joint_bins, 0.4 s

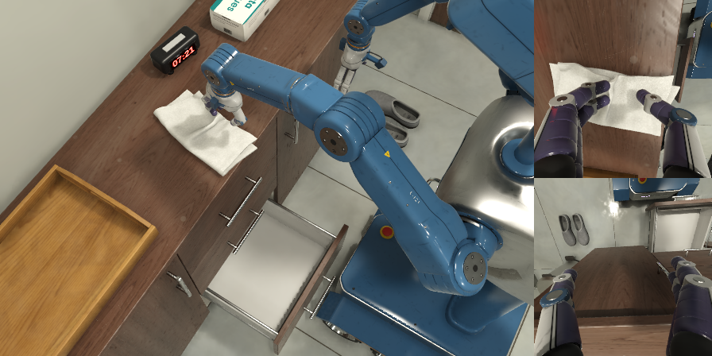R joints 149 -4 111 5 -37 -91, 502 -210 801, 0 -1 -100, 1 100 -1, 126, tips 0 -75 146, 12 74 147, -12 74 147. L joints 127 -12 56 11 -61 0, 700 97 867, 14 -7 -99, -98 10 -15, 36, tips 0 27 145, 12 -26 146, -12 -26 147. Torso joints 556. Camera 213 629 1955, 25 -36 -90, -85 -53 -2

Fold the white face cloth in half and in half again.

128 128 128 128 128 128 255 128 128 128 128 128 128 128 128 128 165 122 201 164 172 129 73 128 128 128 128 128 128 128 128 128 128
